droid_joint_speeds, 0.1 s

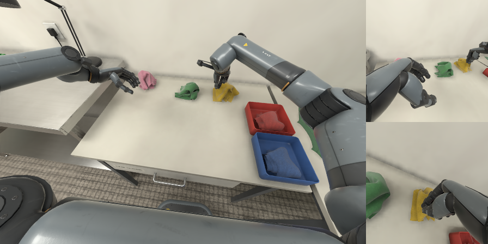R joints 75 41 -60 68 -133 80 -114, 713 -117 902, 1 0 -100, 90 -43 1, 0, tips 17 44 123, 24 53 125, 6 49 124, -13 41 62. L joints 69 101 -74 108 143 -33 8, 574 284 968, -6 -71 -71, -100 8 0, 46, tips 17 -15 124, 26 -78 125, 6 -78 125, -15 -78 121. Torso joints 566. Base. Head 6 52. Camera 125 8 1314, 61 6 -79, 10 -99 0

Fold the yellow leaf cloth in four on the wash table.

[-0.14, 0.09, 0.02, -0.01, 0.19, -0.51, -0.70, 1.00, 0.000, 0.000, 0.000, 0.000, -0.020, -0.011, 0.000, -0.019, 0.000, 0.000, -0.001, 0.015, 0.00, 0.00, 0.00, 0.00, 0.01, 0.00, -0.01, 0.52, 0.000, 0.000, 0.000, 0.000, 0.000, 0.000, 0.000, 0.000, 0.000, 0.000, 0.000, 0.000, 0.000, 0.000, 0.000, 0.00, 0.00, 0.00]
